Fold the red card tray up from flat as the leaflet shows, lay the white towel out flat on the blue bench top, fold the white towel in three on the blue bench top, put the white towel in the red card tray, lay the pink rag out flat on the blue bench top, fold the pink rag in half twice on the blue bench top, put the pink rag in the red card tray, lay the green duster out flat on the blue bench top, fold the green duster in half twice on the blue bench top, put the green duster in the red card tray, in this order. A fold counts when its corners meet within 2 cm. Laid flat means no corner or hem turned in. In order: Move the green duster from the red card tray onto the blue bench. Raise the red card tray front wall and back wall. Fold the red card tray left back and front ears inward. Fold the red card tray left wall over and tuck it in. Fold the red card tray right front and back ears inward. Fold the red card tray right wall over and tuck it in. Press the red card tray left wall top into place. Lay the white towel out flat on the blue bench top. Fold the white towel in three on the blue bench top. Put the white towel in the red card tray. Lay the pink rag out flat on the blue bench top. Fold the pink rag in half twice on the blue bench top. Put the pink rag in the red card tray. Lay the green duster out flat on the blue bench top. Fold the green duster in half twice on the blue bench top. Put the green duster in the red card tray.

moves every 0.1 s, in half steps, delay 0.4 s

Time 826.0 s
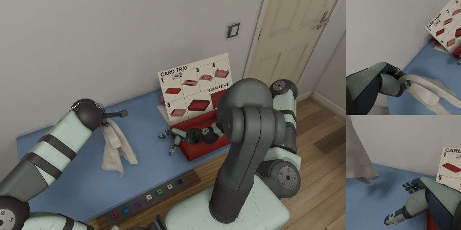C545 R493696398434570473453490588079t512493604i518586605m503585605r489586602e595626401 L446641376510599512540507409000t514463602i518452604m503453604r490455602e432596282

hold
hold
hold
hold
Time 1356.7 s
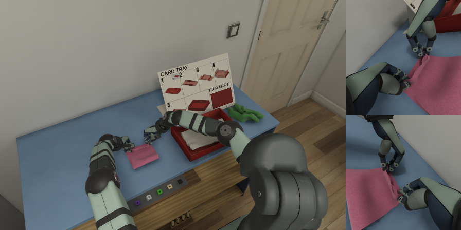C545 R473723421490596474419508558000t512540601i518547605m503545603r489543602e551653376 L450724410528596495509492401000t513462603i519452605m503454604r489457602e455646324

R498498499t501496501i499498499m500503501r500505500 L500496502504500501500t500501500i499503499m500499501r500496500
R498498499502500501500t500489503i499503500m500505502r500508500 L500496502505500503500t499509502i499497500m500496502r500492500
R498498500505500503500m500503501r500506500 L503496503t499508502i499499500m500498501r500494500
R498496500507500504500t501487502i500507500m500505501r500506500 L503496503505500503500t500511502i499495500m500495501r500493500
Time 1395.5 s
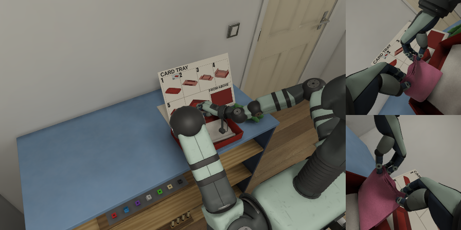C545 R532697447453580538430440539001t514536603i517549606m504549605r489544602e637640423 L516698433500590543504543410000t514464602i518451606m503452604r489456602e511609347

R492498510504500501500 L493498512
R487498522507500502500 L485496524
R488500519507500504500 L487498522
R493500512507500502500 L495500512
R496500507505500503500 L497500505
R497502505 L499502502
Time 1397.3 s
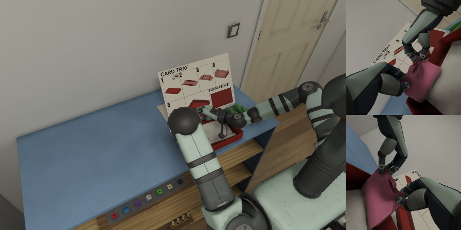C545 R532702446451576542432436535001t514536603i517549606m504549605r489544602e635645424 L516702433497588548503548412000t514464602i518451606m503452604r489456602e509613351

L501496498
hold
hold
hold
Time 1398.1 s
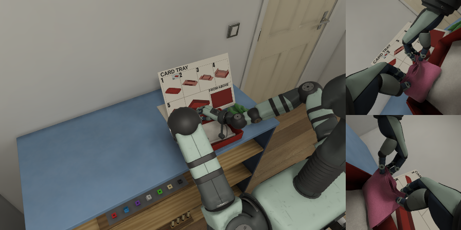C545 R532702446451576542432436535001t514536603i517549606m504549605r489544602e635645424 L516702433498588548503548412000t514464602i518451606m503452604r489456602e510613351

R519536460485500489500 L518536465498500499500
R516540465483500490500 L516538467493500496500
R515542467481500490500 L516540473490500494500
R513538470481500490500e496512501 L514536480490500494500
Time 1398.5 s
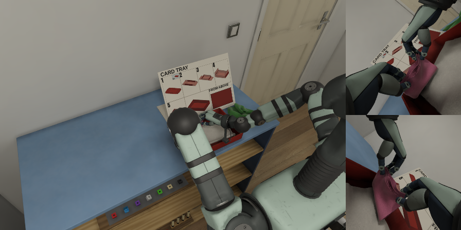C545 R537708438455582534429444541001t514536603i517549606m504549605r489544602e638645424 L519708426496587549502549413000t514464602i518451606m503452604r489456602e509615353

R509526479486500493500 L509528485491500496500
R507518488491500496500 L506518490493500496500
R503512489495500495500 L505512495495500495500
R503512489495500495500 L503512495495500497500
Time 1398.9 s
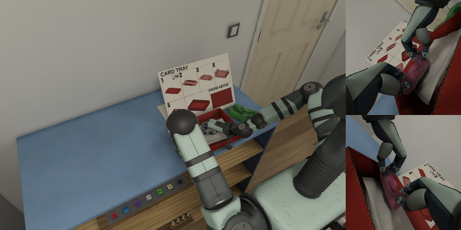C545 R540717431461589522425455548001t514535603i517548606m504549604r489544602e637646424 L523717421500590544504544410000t514464602i518451606m503452604r489456602e508620355

L501508496496500499500
hold
hold
hold
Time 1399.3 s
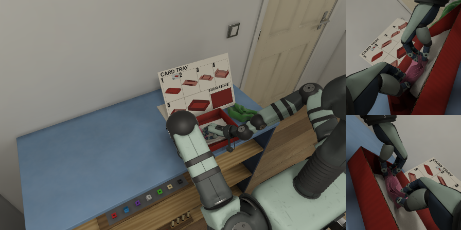C545 R542721428464592517424461551001t514535603i517548606m504549604r489544602e637647424 L524721420502592539505539408000t514464602i518451606m503452604r489456602e508621356

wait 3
R500498498
hold
hold
R501500496498500499500 L501502496498500499500
R503502495493500498500 L501506496493500496500
R503502495493500496500t500510496i500490496m500497499r500501500 L499504494493500496500t500491496i499510496m500503499r500499500
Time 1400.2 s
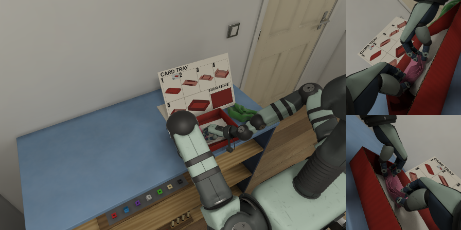C545 R542721428464592517423461551001t514535603i517548606m504549604r489544602e637647424 L524721419502592538505538408000t514464602i518451606m503452604r489456602e508621356

R503502495493500496500t499500500i500497499m500499500r500505501 L499500494493500496500t499501500i499504498m500500501r500495500
R502500493493500496500t499492502i500503500m500502501r500508500 L500498494493500496500t498508502i500498500m500497501r500492500
R502498493491500496500i500502500m500501501r500506500 L500498494493500496500i500498500m500498501r500494500
R503498495491500496500t499489501i500506500m500505500r500507500 L500500494491500496500t499511502i500494500m500495500r500493500
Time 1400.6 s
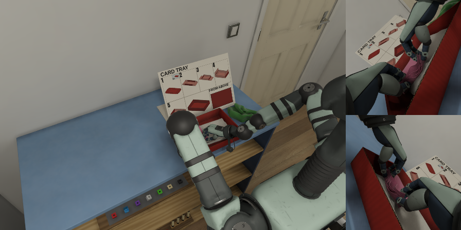C545 R542721428466593513423464553001t514535603i517548606m504549604r489544602e636646424 L524722419504594535506534406000t514464603i518451606m503452604r489456602e508621356

R505500497493500496500t500497500i500501500m500501500r500501500 L500500494491500496500t500504501i500498500m500499500r500498500
R507498496493500496500t500496500i500504500m500504500r500504500 L500498494493500496500t500505500i500496500m500496500r500496500
R507496496493500496500t500499500i500501500m500501500r500501500 L502498491493500496500t500500499i500499500m500499500r500499500
R505498495493500496500t500496500i500505500m500505500r500505500 L502498491493500496500t500504500i500496500m500496500r500496500
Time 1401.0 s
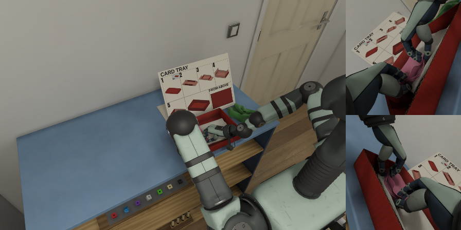C545 R543722427469595507422470555010t513528605i518551605m504551605r489551602e636644424 L524722418508595529507528404010t513472604i518449605m503449606r489449602e508619355

R505498495493500496500t500499500i500501500m500501500r500501500 L502498491493500496500t500501500i500499500m500499500r500499500
R507498494492500494500t500496500i500504500m500504500r500504500 L500496492493500496500t500504500i500496500m500496500r500496500
R507496494493500496500t500494500i500506500m500506500r500506500 L500496494493500496500t500506500i500494500m500494500r500494500
R503496495495500497500 Lt500506500m500494500r500494500
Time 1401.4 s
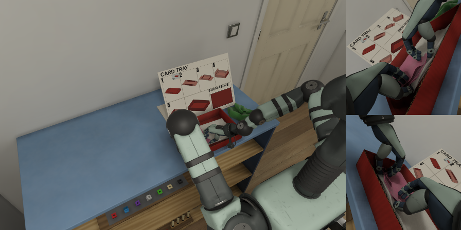C545 R544722426472596502421476556017t513524604i518554605m504554605r489555602e637643423 L525722416511597523507522403017t513475604i518446605m503446605r489446602e509618354

L501500498498500500500
hold
hold
R501482496 L501480498
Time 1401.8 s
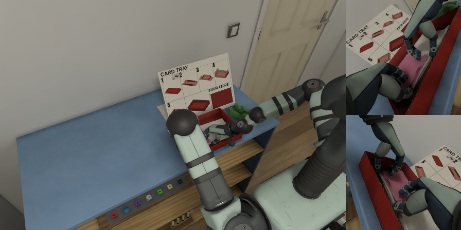C545 R545721425475597497420481557028t512519604i518560605m504560605r489561602e637641423 L525722415513597518508517402028t512481604i518440605m503440605r489440602e509616353

R501462496t500498500i500501500m500501500r501501500 L503458497t500501500i500499500m500499500r500499500
R505438495i500502500m500502500r501502500e516470492 L500434494t500502500i500498500m500498500r500498500
R511422495m500501500r500501500 L495418489i500499500m500499500r500499500
R526412504t500496500i500504500m500504500r500504500 L482412478t500504500i500496500m500496500r500496500
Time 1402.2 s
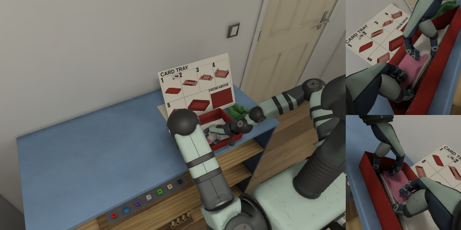C545 R545720425475597496420482557031t512518604i518561605m504562605r489562602e637640423 L525721415513598518508517402031t512483604i518439605m503439605r489438602e509615352

R544414510500500500500t500498500i500501500m500501500r500501500 L468414463t500501500i500499500m500499500r500499500
R560424518t500496500i500504500m500504500r500504500 L453424452t500504500i500496500m500496500r500496500
R566442523t500493500i500506500m500506500r500507500 L446440450t500507500i500494500m500494500r500494500
R543468516i500507500m500507500r500507500 L465466468t500508500i500493500m500493500r500493500
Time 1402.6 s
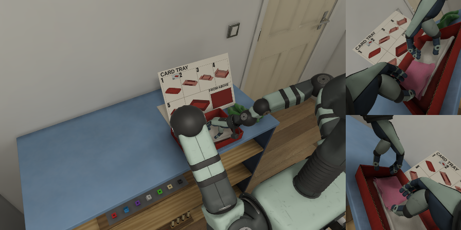C545 R548704425475597497420481557035t512515604i518563605m504563605r490564602e643631420 L523704413513598518508517402035t512484604i518437605m503437606r489436602e511603341

Rr500505500
Lr500497500
Li500499500
hold
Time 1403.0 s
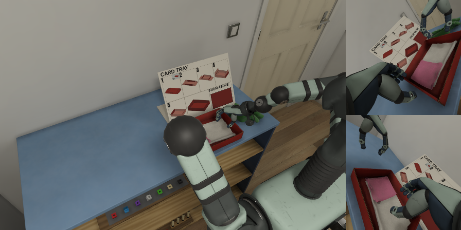C545 R560692429475597497420481557047t512509604i518569605m503570605r490570602e659627414 L514691404513597518508517402047t512491605i518431605m503431606r489430602e508596325

R503498495
hold
L499498496
hold
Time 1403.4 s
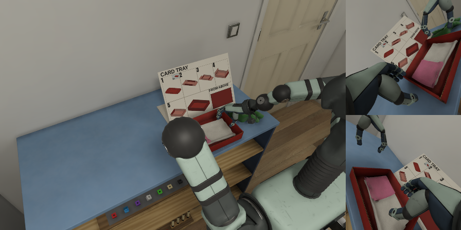C545 R560692430475597496420482557051t512507604i518572605m503572605r490572602e659627414 L513692404513598518508517402052t512493604i518428605m503429606r489428602e508596325

hold
R500498498
hold
R513498509504504499500t501498500i500501500m500501500r500501500
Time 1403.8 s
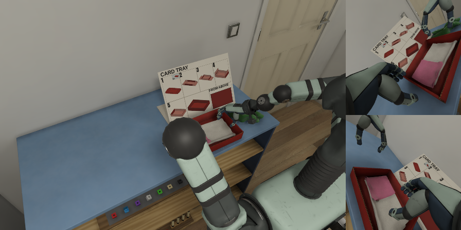C545 R560692430475597497420481557051t512507604i518572605m503572605r490572602e659627414 L513691404513598518508517402052t512494604i518428605m503428606r489428602e508596324

R536502530509512496500 L501498498
R554502544511520493500t500498500i500502500m500502500r500502500
R562500550512522491500
R565502552514520490500t500498500i500502500m500502500r500502500e531512490
R563504552512520491500
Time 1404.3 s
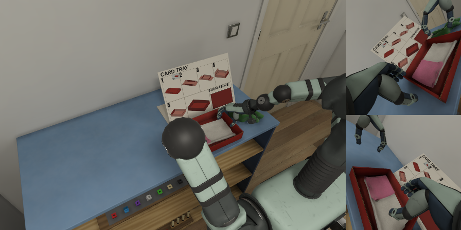C545 R562692432476597499421481559053t512507604i518572605m503572605r490572602e661628413 L513691404513598518508517402052t512494604i518428605m503428606r489428602e508596324

R562506557508522492500t500498500i500502500m500502500r500502500
R563508563500522494500
R566512566494522493500t500498500i500502500m500502500r500502500
R566512566492524494500
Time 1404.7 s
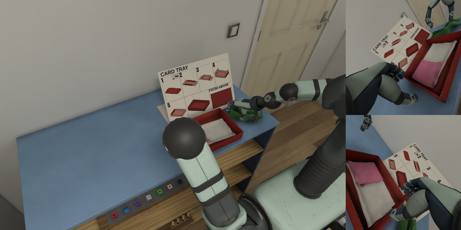C545 R576693444483598511430480569056t513505604i518574605m503574605r489574602e668630410 L514691404513598518508517402052t512494604i518428605m503428606r489428602e508596324

R566512566492524494500t500498500i500502500m500502500r500502500
R566512566492522492500
R550508549492516494500e497510505
R524504521497508497500
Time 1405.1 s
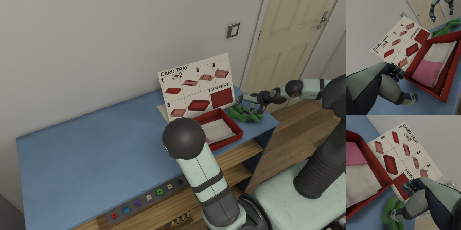C545 R590695458490599512442484580060t513503605i518576605m503576605r489576602e673632409 L514691404513598518508517402052t512494604i518428605m503428606r489428602e508596324

R505500503
hold
hold
hold
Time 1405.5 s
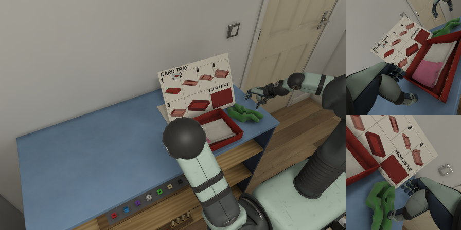C545 R603698470496600507453492588063t512502605i518577605m503577605r489578602e673634409 L514691404513598518508517402052t512494604i518428605m503428606r489428602e508596324

R504504493500514500500t500501500i500499500m500498500r500499500
R510512489498528500500t500505500i500498500r500497500
R509516487498532500500t501518500i499491501m500495500
R510516489498532499500t500502500i500498500m500498500
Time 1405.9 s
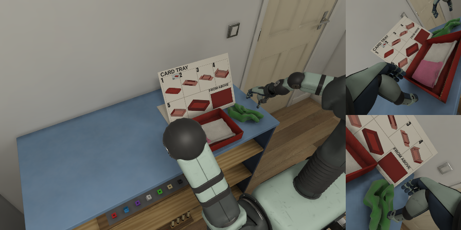C545 R603698471496600508453491588063t512502605i518577605m503577605r489578602e673634409 L514691404513598518508517402052t512494604i518428605m503428606r489428602e508596324

R510516489498532499500t500501500r500498500
R512516489498532500500t500495500i500500499m500498500r500497500
R514518488498532500500r500497500
R514516488498532499500t500500499i500499500r500499500
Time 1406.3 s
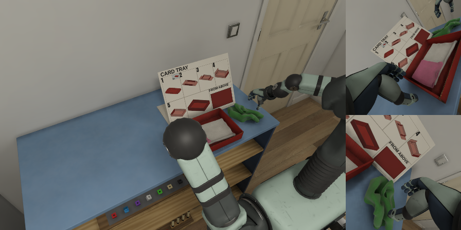C545 R605701469497600507472492596050t513511605i517572606m503574605r489575602e669632411 L514691404513598518508517402052t512494604i518428605m503428606r489428602e508596324

R511516487498532499500t500501500i500498500m500497500r500498500
R511516487498532499500t500506500i500495500r500496500
R511518487496532501500t500501500i500499500m500499500r500499500
R509520485496534501500t500503500i500497500m500497500r500496500
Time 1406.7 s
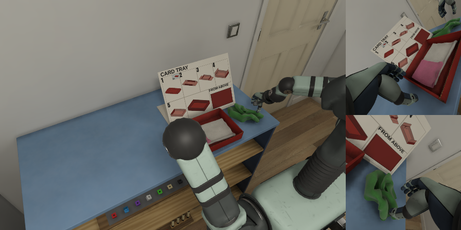C545 R608705467499600505496494600052t513508605i517572605m503572605r489572602e663630413 L514691404513598518508517402052t512494604i518428605m503428606r489428602e508596324

R509520485498536500500t500506500i500496500e447488511
R509520487498536500500t501515498i500490499m500495499r500496500e442482508
R510520489498534500500t500501500i500498500m500498500r500498500e444486506
R508522490496532501500t500501500i500499500m500498500r500498500e448492505
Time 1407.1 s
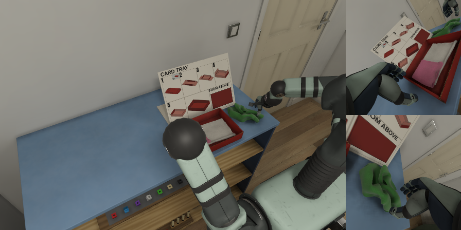C545 R611709465500600503520497598046t513511605i517569605m503570605r489570602e655629416 L514691404513598518508517402052t512494604i518428605m503428606r489428602e508596324

R506524492498520500500t499494501m500498501e458496504
R502526493m500498500r500498500e470498503
R503530495t500498500
R503530497500500500500
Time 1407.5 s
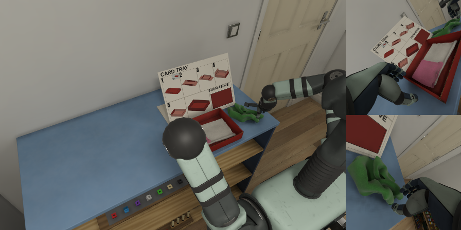C545 R613714462500600501545499589033t513518604i517563605m503566605r490566602e644626417 L514691404513598518508517402052t512494604i518428605m503428606r489428602e508596324

R504518499
hold
hold
hold
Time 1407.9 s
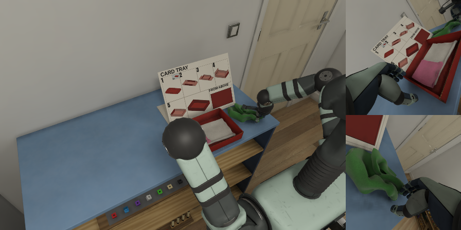C545 R613721462500600500550500586037t513515605i517564605m504564605r490565602e640627418 L514691404513598518508517402052t512494604i518428605m503428606r489428602e508596324

R494500501
R489504507
R489504507
R491504506
R495502503
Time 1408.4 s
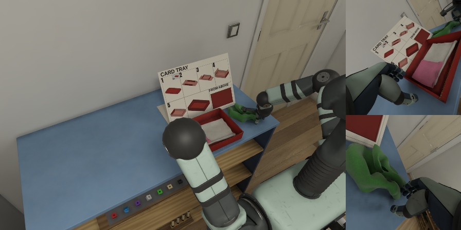C545 R613722462500600500551500586037t513514605i517564605m504564605r490565602e639628418 L514691404513598518508517402052t512494604i518428605m503428606r489428602e508596324

hold
hold
Rt500502500i500499500m500498500r500498500
Rt500501500i500500501m499500500r500496500
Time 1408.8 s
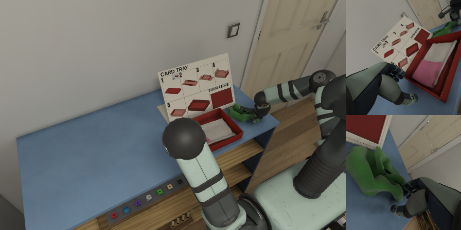C545 R611724464500600500550500586037t513514605i517564605m504564605r490565602e637629419 L513691404513598518508517402052t512494604i518428605m503428606r489428602e508596324

Rt500506499i500497500m500499500r500495500
Rt500501500i500499500m500499500r500499500
Rt500502500i500498500m500499500r500499500
Rt500508499i500494499m500497500r500497500
Rt500501500i500498500m500499500r500498500
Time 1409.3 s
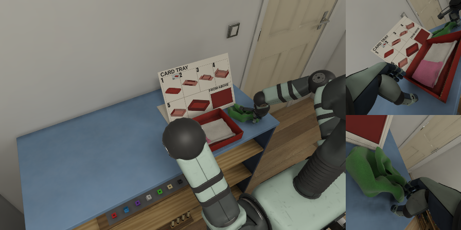C545 R611724464500600500550500586035t513516604i517563606m503563605r490561602e637629419 L514691404513598518508517402052t512494604i518428605m503428606r489428602e508596324

Rt500502500i500496500m500496500r500497500
Rt500500501i500499500m500499500r500497500
Rt501508498i500495499m500498499r500497500
Rt500501500i500499500m500498500r500499500
Rt500503499i500498500m500499500r500499500
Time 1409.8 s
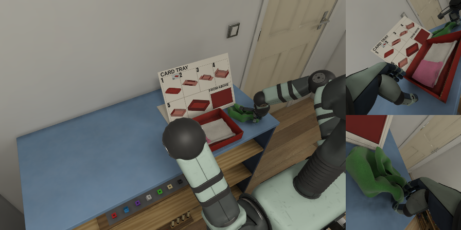C545 R611724464500600500550500586026t513521604i517559605m503561605r490558602e637629419 L514691404513598518508517402052t512494604i518428605m503428606r489428602e508596324

Rt500508498i500495499m500497500r500497500
Rt501516495i500490497m500495498
Rt501516495i500491497r500497500
Rt501511496i500493498m500495499r500497500
hold
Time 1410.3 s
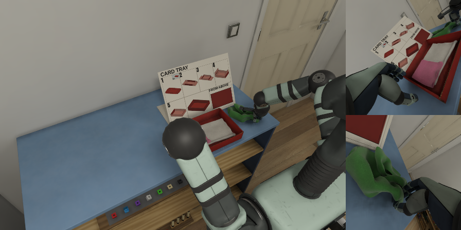C545 R611724464500600500550500586020t513524604i517556605m503558605r490556602e637629419 L514691404513598518508517402052t512494604i518428605m503428606r489428602e508596324

Rt500506498i500495499m500497500r500498500
R501500498t500506498i500494498r500498500
Rt500507498m500497499r500498500
Ri499493498r500498500
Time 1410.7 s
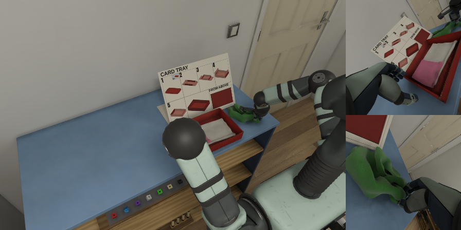C545 R611724464500600500550500586001t514537600i518549603m503553603r490552602e637629419 L514691404513598518508517402052t512494604i518428605m503428606r489428602e508596324

Rt500507497m500497499r500498500
Rt500508497m500497499
Ri500491497m501497499
Rm501497500r500499500
Rm500496499
Rt500509496m500496499r500498500
Ri499491497
hold
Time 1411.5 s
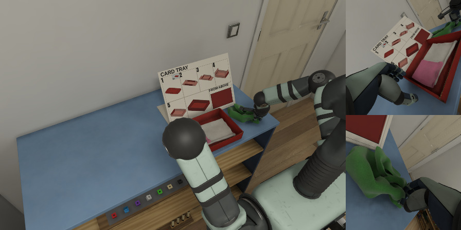C545 R611724464500600500550500586000t514538601i518549604m504551604r490548602e637629419 L514691404513598518508517402052t512494604i518428605m503428606r489428602e508596324

R500496498i499490497
R500486498m500496499
R500474498t501510496
R500470498i500490496r500499500
R497468497t501511496
R495466497
